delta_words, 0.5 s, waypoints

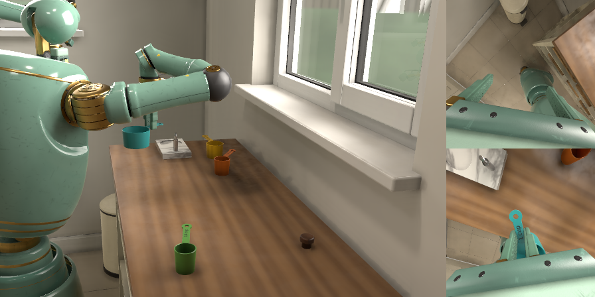R -220 384 1434, 0 100 0, 77 0 -64, 15. L -598 295 1684, 0 100 0, 80 0 -61, 110. Base. Camera 541, 1 30 95, 100 -3 0

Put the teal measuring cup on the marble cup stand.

R right 13 up 2 away 52 cw 32 close 6 L right 0 B500500500
